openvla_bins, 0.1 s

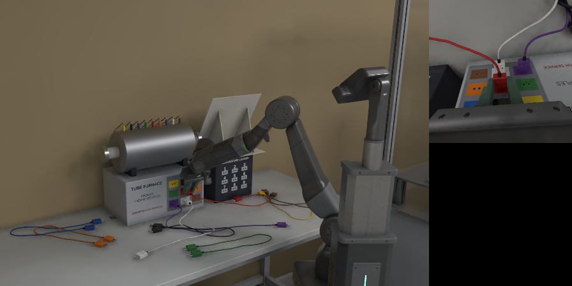R -104 192 1919, -30 73 61, -82 13 -56, 24. Base. Camera 781, 1 -97 -25

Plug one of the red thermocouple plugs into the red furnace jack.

127 128 129 128 128 128 0 128 128 128
